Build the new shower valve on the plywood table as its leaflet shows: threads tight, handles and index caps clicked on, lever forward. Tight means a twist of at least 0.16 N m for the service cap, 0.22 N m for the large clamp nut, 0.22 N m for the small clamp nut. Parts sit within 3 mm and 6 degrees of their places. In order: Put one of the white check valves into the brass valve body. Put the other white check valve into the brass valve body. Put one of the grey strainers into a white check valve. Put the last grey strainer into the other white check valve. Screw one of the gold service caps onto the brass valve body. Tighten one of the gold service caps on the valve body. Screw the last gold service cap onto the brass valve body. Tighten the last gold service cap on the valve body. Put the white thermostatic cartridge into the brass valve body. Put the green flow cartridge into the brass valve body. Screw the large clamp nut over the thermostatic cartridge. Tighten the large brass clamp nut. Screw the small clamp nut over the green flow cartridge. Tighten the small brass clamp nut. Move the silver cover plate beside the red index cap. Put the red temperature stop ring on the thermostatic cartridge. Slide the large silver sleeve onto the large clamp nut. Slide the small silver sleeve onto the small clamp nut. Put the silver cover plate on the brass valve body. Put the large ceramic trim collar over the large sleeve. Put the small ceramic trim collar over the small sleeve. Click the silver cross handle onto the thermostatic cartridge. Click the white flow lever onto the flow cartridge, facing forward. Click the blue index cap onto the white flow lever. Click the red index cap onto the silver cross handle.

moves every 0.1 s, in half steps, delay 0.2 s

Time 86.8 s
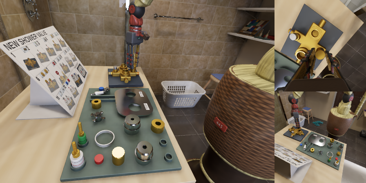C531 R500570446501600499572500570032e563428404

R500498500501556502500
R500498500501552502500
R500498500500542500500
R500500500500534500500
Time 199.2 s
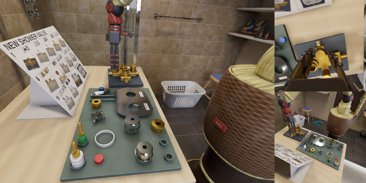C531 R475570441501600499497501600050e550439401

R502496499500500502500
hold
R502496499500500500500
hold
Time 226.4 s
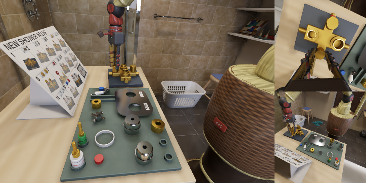C531 R475570441499600501549501413032e550438401

R502496499500540500500
hold
hold
R502496499500500500518
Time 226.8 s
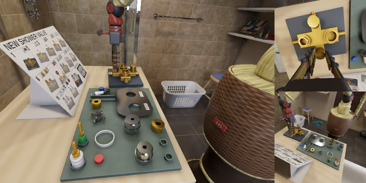C531 R475570441500600501503501400032e550438401

hold
hold
hold
hold
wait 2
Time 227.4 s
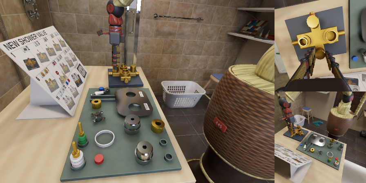C531 R475570441500600501503501400036e550438401

hold
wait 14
R502496499498500500500
hold
R502496499
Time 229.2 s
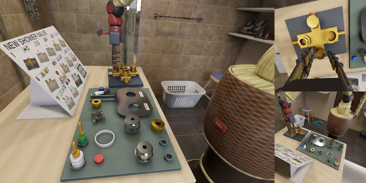C531 R475570441500600501503501400050e550438401

hold
R503496497498500500500
hold
R502496499500500500500
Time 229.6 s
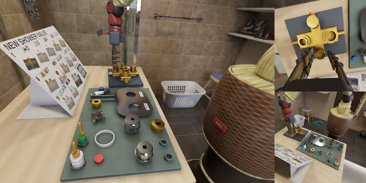C531 R475570441500600500503500400050e550439401

hold
R502494499500496500500
R502496499500474500500
R502496500500450500500
R502496500500440502500
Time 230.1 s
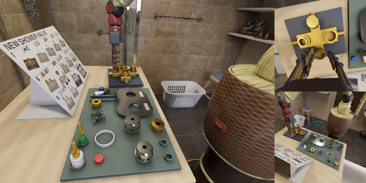C531 R475570441500600499504499400050e550439401

R502496500500438502500
R504496499500438500500
R504496499500438500500
R502496499500440500500
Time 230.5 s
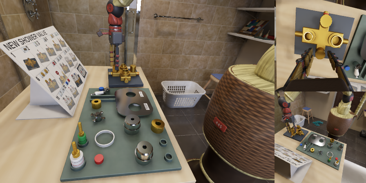C531 R475570442500600499549499413050e550439401

R502496499500440500500
R502496499500438502500
R502496499500438502500
R502496499500438500500
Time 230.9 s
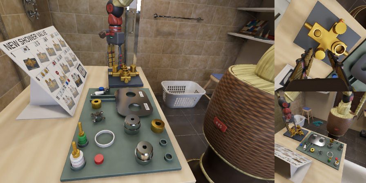C531 R475570441501600499583499444050e550439401

R502494499500438500500
R502496499500438500500
R504496499500440500500
R502496499500440500500
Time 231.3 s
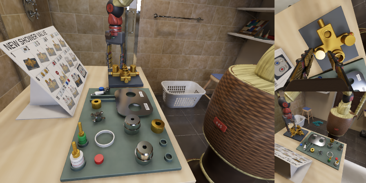C531 R475570441500600499598499482050e550439401

R502496499500438502500
R502496499500438502500
R502496499500438500500
R502496499500438500500
